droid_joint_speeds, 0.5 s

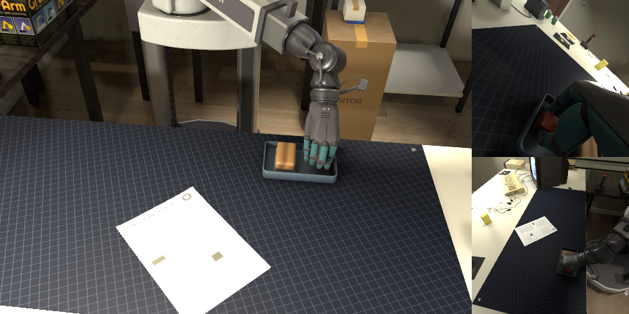R joints -49 80 46 -32 -58 61, 499 408 27, 0 0 -100, 100 0 0, 25, tips 15 25 122, 21 64 123, 3 65 123, -13 58 120, -28 60 108. Torso joints 561. Camera 1291 281 725, -74 -8 -67, -11 99 0

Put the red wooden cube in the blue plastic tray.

[0.00, 0.00, -0.002, 0.00, 0.00, 0.00, 0.64, -0.004, -0.048, 0.012, 0.001, 0.029, 0.004, -0.001, 0.022, 0.005, 0.000, 0.010, 0.000, 0.000, 0.008, 0.000, 0.000]
